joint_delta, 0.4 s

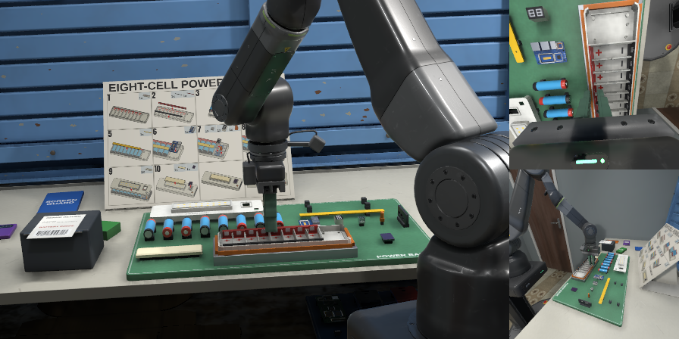R joints -22 44 93 0 43 -55, 526 115 55, 0 0 -100, -97 22 0, 12. Torso joints 474. Camera -613 470 476, 93 -27 -26, -29 -96 -4

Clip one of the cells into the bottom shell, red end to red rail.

R495488488500524505540
